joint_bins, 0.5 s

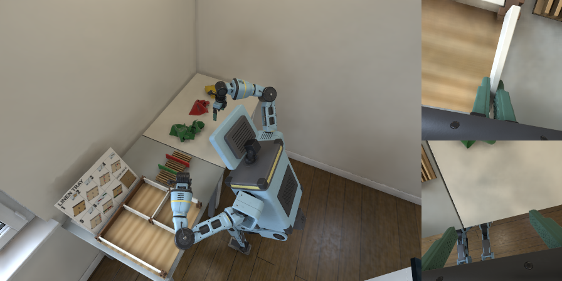R joints 10 144 48 89 138 -97 37, 474 -266 1120, 0 0 -100, 0 -100 0, 110. L joints 126 59 -78 123 -83 100 66, 442 265 882, 2 0 -100, 3 -100 0, 7. Torso joints 284. Base. Camera 51 791 2191, 26 -59 -77, -89 -45 4

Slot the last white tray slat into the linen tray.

128 128 128 128 128 128 128 255 121 127 125 126 123 124 126 1 128 128 128 128
